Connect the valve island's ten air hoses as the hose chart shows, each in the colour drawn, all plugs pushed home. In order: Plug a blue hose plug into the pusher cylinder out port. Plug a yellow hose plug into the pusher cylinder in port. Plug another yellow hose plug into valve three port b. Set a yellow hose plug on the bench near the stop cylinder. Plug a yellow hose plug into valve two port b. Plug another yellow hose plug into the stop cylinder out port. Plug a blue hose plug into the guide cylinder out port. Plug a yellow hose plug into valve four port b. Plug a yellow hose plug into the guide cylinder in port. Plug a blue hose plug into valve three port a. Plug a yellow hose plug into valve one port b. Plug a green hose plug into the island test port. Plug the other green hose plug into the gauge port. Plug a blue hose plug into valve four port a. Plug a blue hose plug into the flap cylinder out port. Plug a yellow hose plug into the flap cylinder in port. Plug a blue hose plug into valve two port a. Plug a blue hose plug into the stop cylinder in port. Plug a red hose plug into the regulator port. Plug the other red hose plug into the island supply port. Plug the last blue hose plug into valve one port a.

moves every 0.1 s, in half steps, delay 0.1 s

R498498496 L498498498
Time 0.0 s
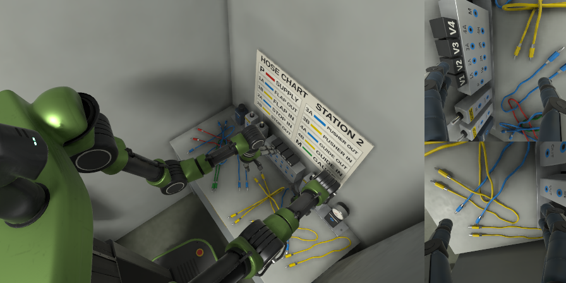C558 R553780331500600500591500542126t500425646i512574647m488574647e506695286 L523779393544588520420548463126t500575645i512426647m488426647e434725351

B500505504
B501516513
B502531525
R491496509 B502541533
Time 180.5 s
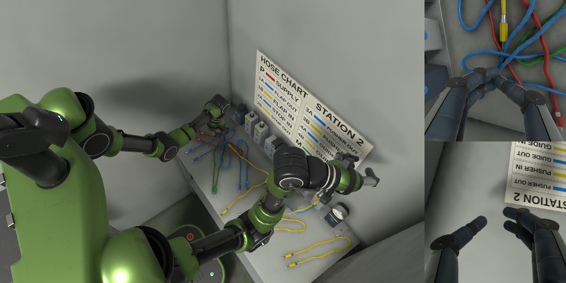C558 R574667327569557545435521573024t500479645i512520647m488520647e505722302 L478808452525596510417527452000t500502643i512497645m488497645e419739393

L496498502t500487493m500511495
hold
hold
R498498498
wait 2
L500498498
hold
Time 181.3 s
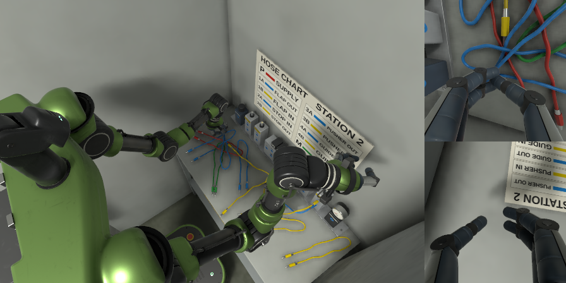C558 R574667327569557545435521573024t500479645i512520647m488520647e505722303 L478808453526596511418527451000t500501643i512497645m488497645e419739393

hold
L504492485503498496500t500489494i500510495m500509495
L512482468509496489500t500497498i500503498m500503498
L521468441512490480500t500512502i500490501m500490501
L530458420515486474500t500509502i500493501m500493501
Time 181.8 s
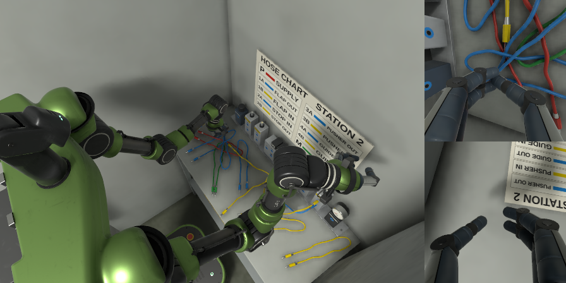C558 R574667327569557545435521573024t500479645i512520647m488520647e505722303 L480806450529595514420532450000t500503643i512497645m488496645e417741391

L537456407513484476500t500516502i500486501m500486501
L544460402510484481500t500506501i500494501m500495501
L552474401502484488500t500512501i500488501m500489501
L558488402495484493500t500504500i500495500m500496500
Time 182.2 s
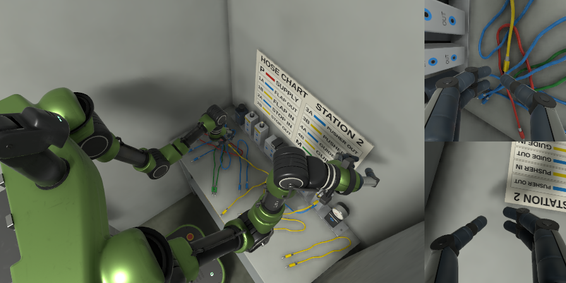C558 R574667327569557545435521573024t500479645i512520647m488520647e505722303 L488798432540588525431547445015t500517645i512484647m488485646e409748376

L563496403492484497500t500508500i500492500m500492500
L567498407490484501500t500503500i500497500m500496500
L569498407490486503500t500504500i500495500m500495500
L571498406490486503500t500503500
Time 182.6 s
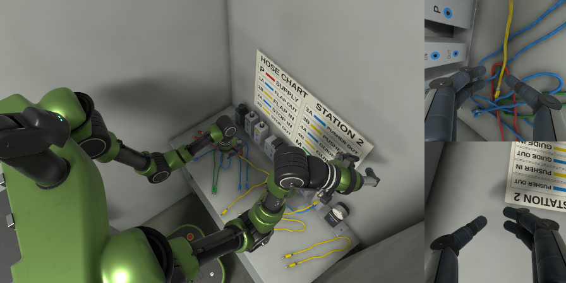C558 R575667327569557545435521573024t500479645i512520647m488520647e505722303 L500798415537589525437544436029t500523645i512478647m488478646e414747373

L573500408490486501500
L572500414490486501500
L567498423490486501500
L558496434490490503500
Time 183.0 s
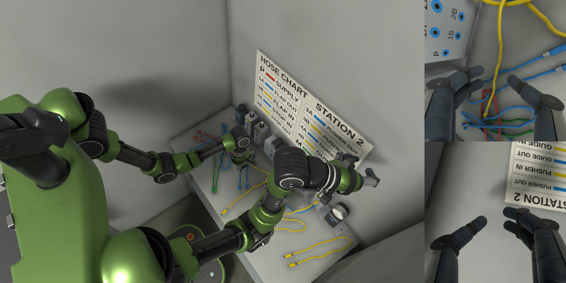C558 R574667327569557545435521573024t500479645i512520647m488520647e505722303 L512798400534591523442540429033t500526645i512475647m488476646e420745371

L544496450492492501500
L530496466494494501500
L516498482
hold
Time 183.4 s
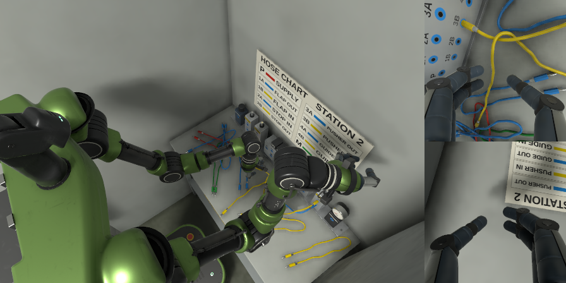C558 R575667327568557545435521573024t500479645i512520647m488520647e505722303 L520798392531593521446536424033t500526645i512475647m488476646e428742370

L500498498
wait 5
L496498500
hold
hold
L498500500
hold
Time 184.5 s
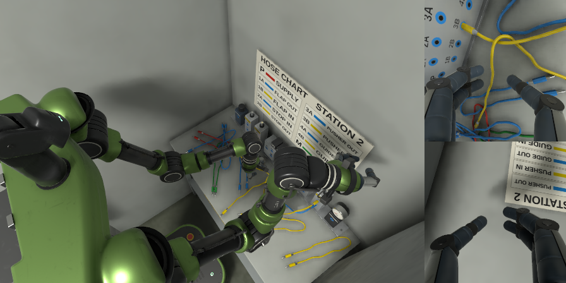C558 R575667327569557545435521573024t500479645i512520647m488520647e505722303 L520798391532593521446536424033t500526645i512475647m488476646e429741370

hold
L502502502498500496500
L507508505493502493500t500499500i500501500
L511518509489502489500
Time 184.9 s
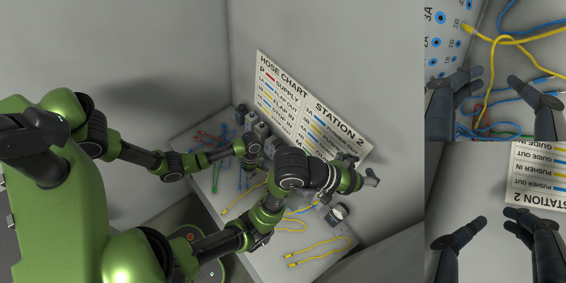C558 R575667327568557545435521573024t500479645i512520647m488520647e505722303 L520798391532593520446536424033t500526645i512475647m488476646e429741370

L518526512486502488500
L522532511487502490500t500496499i500503499m500503499
L521534509489502493500t500499500i500501500m500502500
L517532506492500499500t500497500i500503500m500502500
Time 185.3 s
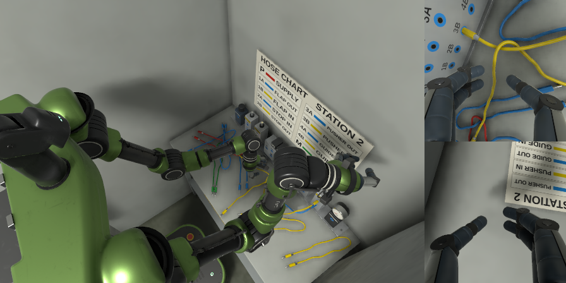C558 R574667327569557545435521573024t500479645i512520647m488520647e505722303 L524803393538592513447533422031t500524645i512476646m488476646e430740373

L513528504496500502500t500500501i500500501
L506520501497500504500t500497500i500502500m500501500
L504514500t500501500i500499500m500500501
hold
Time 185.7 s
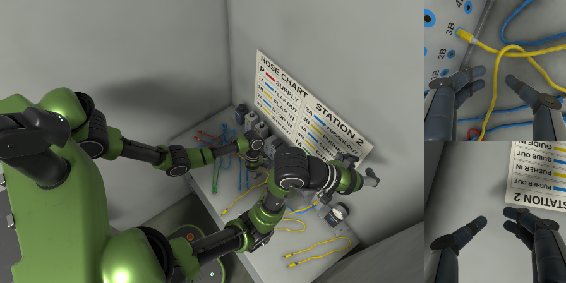C558 R575667327568557545435521573024t500479645i512520647m488520647e505722303 L527808394537592509447530421027t500522646i512478647m488478646e434737375

Li500499500
L498498500
Lt500496500i500504500m500505500
Lt500495500i500505500m500506499
Li500505500m500506499
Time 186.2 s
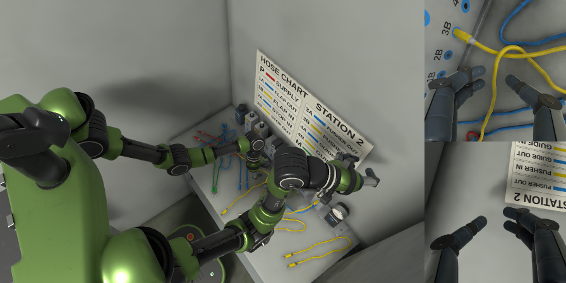C558 R574667327569557545435521573024t500479645i512520647m488520647e505722303 L527809394537593509446529421027t500523645i512478647m488478647e435736375

Lt500495500i500505500m500506500
Lt500495500i500505500m500505500
Lt500495500i500505500m500505500
Lt500495500i500505500m500505500
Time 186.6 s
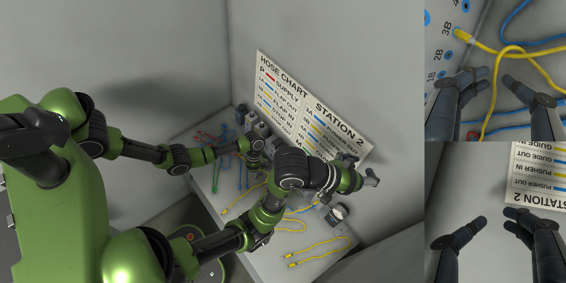C558 R575667327568557545435521573024t500479645i512520647m488520647e505722303 L527809394537593509446529421014t500516645i512484647m488486647e435736375

Lt500495500i500505500m500505500
Lt500495500i500505500m500505500
Lt500495500i500505500m500505500
Lt500495500i500506500m500506500
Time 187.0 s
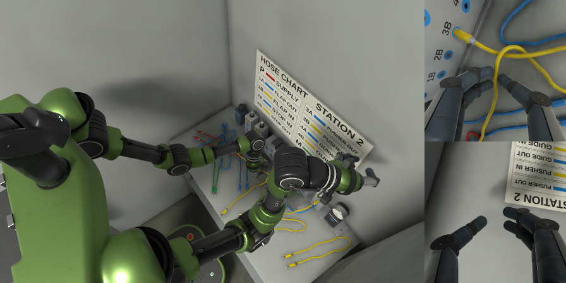C558 R575667327569557545435521573024t500479645i512520647m488520647e505722303 L527809394537593509446529421004t500511646i512489647m488491647e435736375

Lt500494499i500507499m500507499
Lt500498499i500508499m500508499
Li500506498m500508498
Lt500491496i500507497m500507497
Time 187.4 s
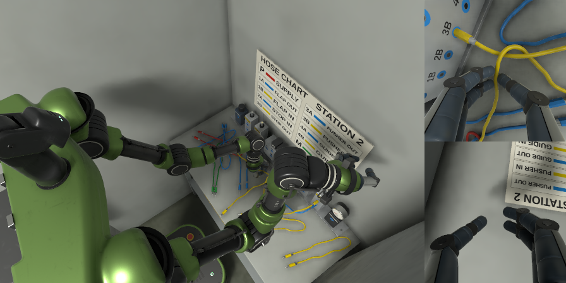C558 R575667327569557545435521573024t500479645i512520647m488520647e505722303 L527809394537593509446529421002t500511647i512491648m488493648e435736375

Lt500484494i500510495m500510495
Lt500481492i500513494m500512494
hold
hold
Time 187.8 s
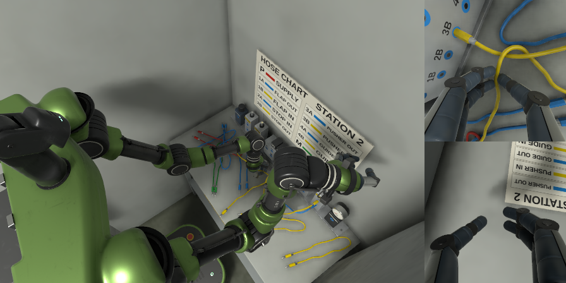C558 R575667327568557545435521573024t500479645i512520647m488520647e505722303 L527809394537593509446529421001t500511647i512492648m488494648e435736375

L501492492
L504484481502502500500
L510472468504504498500
L511464460505506495500
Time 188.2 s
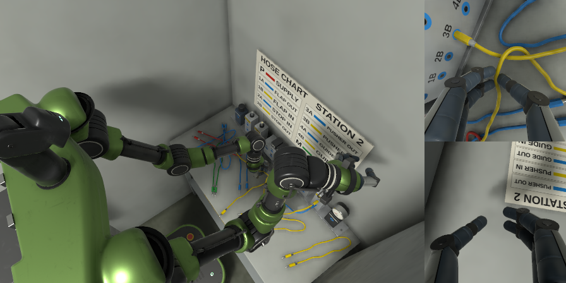C558 R575667327569557545435521573024t500479645i512520647m488520647e505722303 L528808393537593509446529421000t500511647i512492648m488494648e435737375

L511458456505506495500
L508456455505508495500
L510454452505508495500
L510452454507508493500m500513494
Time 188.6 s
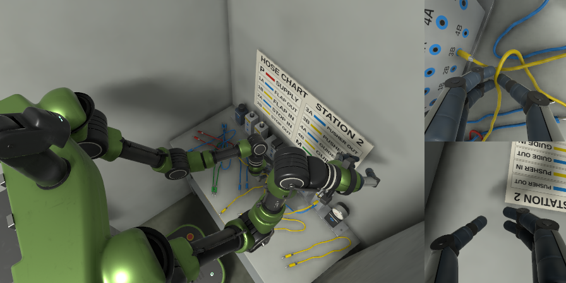C558 R575667327569557545435521573024t500479645i512520647m488520647e505722303 L530802385540591510444533424000t500510647i512492648m488494648e434738371

L510452454507508493500
L508452455507508491500
L508452455507510489500
L506452455508510487500
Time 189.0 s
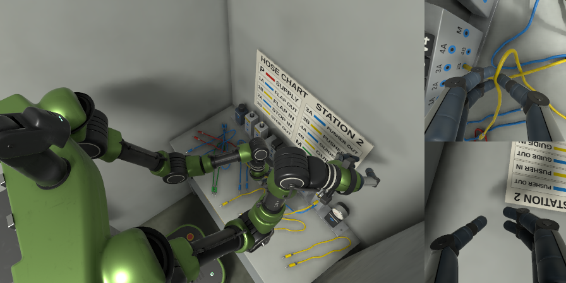C558 R575667327568557545435521573024t500479645i512520647m488520647e505722303 L532793377544589512442539429000t500510647i512492648m488494648e433739367

L505452457508512487500
L505452457508512487500
L503456463508512487500
L504462469507510489500
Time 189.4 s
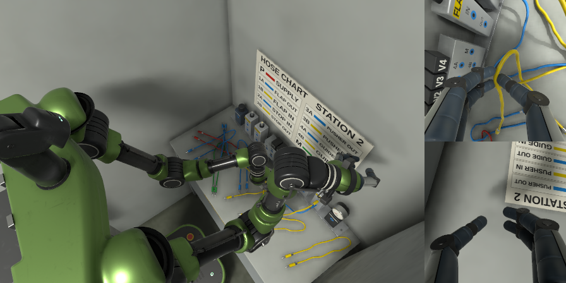C558 R575667327569557545435521573024t500479645i512520647m488520647e505722303 L534785369552584513440547435000t500510647i512492648m488494648e430741363

L501472478505508491500
L500480484503506494500
L499488490
hold
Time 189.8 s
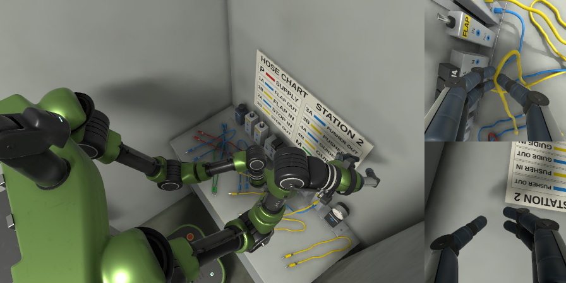C558 R575667327568557545435521573024t500479645i512520647m488520647e505722303 L535779364558581513440553440000t500510646i512492648m488494648e429742361

hold
hold
L496498500
L496496500
L494486499502500498500
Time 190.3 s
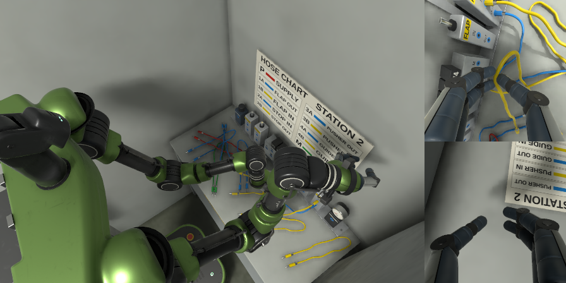C558 R575667327568557545435521573024t500479645i512520647m488520647e505722303 L535778364558580513440554441000t500510646i512492648m488494648e429742361

L494472497501502496500
L493452493503504494500
L493436491503506492500
L492426487505506489500
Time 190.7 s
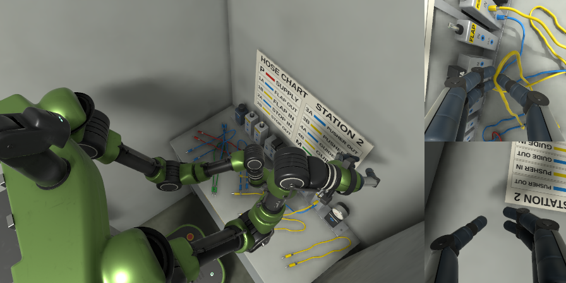C558 R575667327568557545435521573024t500479645i512520647m488520647e505722303 L534771363561578513441557443000t500510646i512492648m488494648e428743361

L492422487505506489500
L492422487506506487500
L492422487510506485500
L492422487512506480500
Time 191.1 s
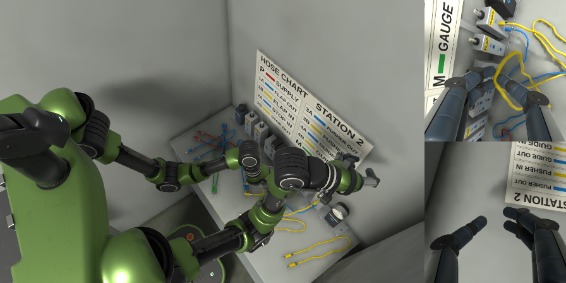C558 R575667327568557545435521573024t500479645i512520647m488520647e505722303 L533759361567573514443562446000t500510646i512492648m488494648e428743360

L492422485513508478500
L490424485515508476500
L490426487515506478500
L493434489512506480500
